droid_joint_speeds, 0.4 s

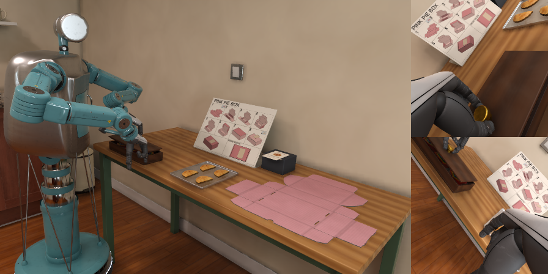R joints 59 82 -70 118 92 -41 -26, 411 -301 103, 0 0 -100, 58 82 0, 53, tips 15 0 124, 15 93 126, 7 43 74. L joints 72 27 -97 134 30 -112 119, 356 91 83, -3 -2 -100, -96 -29 3, 10, tips 16 -29 124, 15 -63 125, 7 -45 63. Torso joints 290. Base. Camera 532 -1520 562, 11 96 -28, 99 -10 4

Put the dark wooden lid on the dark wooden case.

[0.00, 0.00, 0.00, 0.00, 0.00, 0.00, 0.00, 0.44, 0.000, 0.000, 0.000, 0.000, 0.000, 0.000, 0.000, 0.000, 0.000, 0.03, 0.07, -0.03, -0.01, 0.07, 0.17, -0.01, 1.00, 0.000, 0.000, 0.000, 0.000, 0.000, 0.000, 0.000, 0.000, 0.000, -0.001, 0.000, 0.000, 0.000]
